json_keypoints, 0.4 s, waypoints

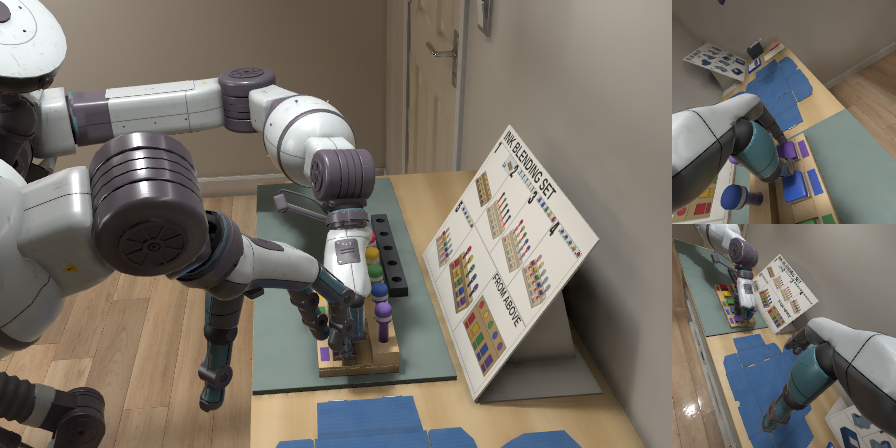R 499 -636 291, 0 0 -100, 87 50 0, 119, tips 21 -14 152, 30 130 154, 6 130 155. L 640 -317 55, 0 -2 -100, 8 100 -2, 15, tips 21 -32 153, 23 -81 155, 8 -54 88. Base. Camera 443 -1235 763, 18 86 -48, 98 -22 -3
{"right": {"points": [498.7, -636.2, 411.0, 438.5, -671.1, 291.1, 558.9, -601.8, 291.0], "thumb": [21.3, -13.5, 151.9], "index": [29.9, 129.6, 153.6], "middle": [5.8, 130.3, 154.5]}, "left": {"points": [639.9, -314.0, 175.5, 641.4, -299.4, 55.1, 638.6, -334.3, 55.9], "thumb": [21.3, -32.2, 153.0], "index": [23.0, -81.2, 154.9], "middle": [8.4, -54.0, 88.4]}, "base": [0.0, 0.0, 0.000]}

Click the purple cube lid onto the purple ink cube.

{"right": {"points": [499.1, -636.4, 410.8, 438.8, -671.2, 290.9, 559.2, -601.9, 290.7], "thumb": [21.3, -13.4, 152.0], "index": [30.0, 129.5, 153.6]}, "left": {"points": [640.2, -314.2, 169.2, 641.0, -306.8, 49.0, 639.4, -326.8, 49.4], "thumb": [24.3, -60.2, 145.1], "index": [27.7, -52.8, 144.9], "middle": [8.4, -54.0, 81.6]}, "base": [0.0, 0.1, 0.000]}
